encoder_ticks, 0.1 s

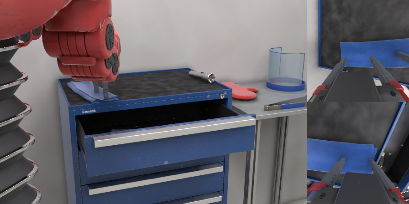R joints -16 32 -11 3 -1 -35 70, 642 151 990, 4 -3 -100, -53 -85 0, 79. L joints 47 33 -22 4 5 -33 -33, 741 306 1035, 22 2 -98, -53 -84 -13, 76. Torso joints 694. Camera -561 -686 1399, 85 43 -30, 45 -89 -1
1868,2410,1919,2078,2038,1652,2849,79,2578,2419,1794,2092,2102,1676,1671,76,694

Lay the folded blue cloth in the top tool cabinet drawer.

1871,2406,1917,2078,2034,1655,2850,79,2578,2419,1794,2092,2102,1676,1671,76,694
